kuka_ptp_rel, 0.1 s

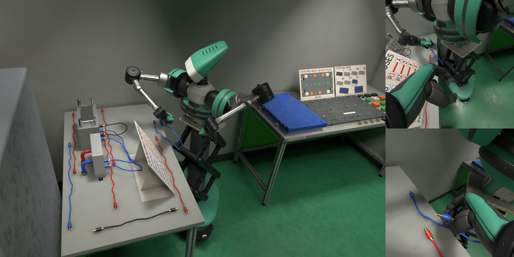R joints 110 43 -123 134 -55 88 86, 174 -180 989, -6 -33 -94, -100 2 6, 13, tips 15 31 124, 24 58 125, 7 60 125, -11 43 56, -22 42 51. L joints -2 132 0 117 -20 88 94, 254 291 1143, -35 20 -92, 32 94 9, 29, tips 15 -25 124, 24 -69 125, 7 -68 125, -10 -40 66, -21 -39 60. Torso joints 320. Base. Camera 1355 1002 2093, -65 -51 -56, -65 75 8

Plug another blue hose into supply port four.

R: PTP_REL {A1 2.30, A2 1.08, A3 2.28, A4 0.53, A5 3.18, A6 2.73, A7 -0.06}
R: GRIP(0.0)
R: SET_thumb({thumb_x -0.4, thumb_y 1.0, thumb_z -0.5})
R: SET_middle({middle_x 0.0, middle_y -1.1, middle_z -0.9})
L: PTP_REL {A1 -0.09, A2 0.00, A3 0.04, A4 -0.08, A5 0.00, A6 0.01, A7 -0.03}
L: GRIP(29.2)
